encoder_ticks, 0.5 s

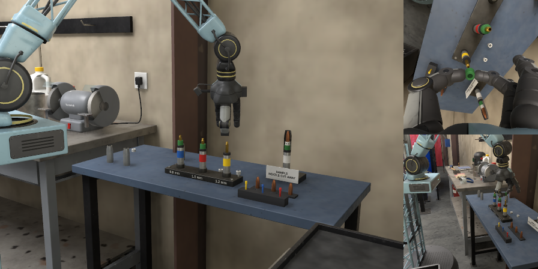R joints 15 31 -12 108 23 40 -81, 670 -232 173, 13 10 -99, 77 62 16, 14, tips 0 -21 157, 30 95 176, 0 16 159, -30 95 176. Torso joints 559. Camera -339 -1160 449, 68 70 -20, 72 -69 0
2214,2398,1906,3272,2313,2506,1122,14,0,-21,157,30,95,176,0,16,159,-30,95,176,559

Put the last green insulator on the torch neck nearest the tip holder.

2219,2415,1906,3276,2337,2485,1095,0,0,-17,155,30,95,176,0,10,156,-30,94,177,559
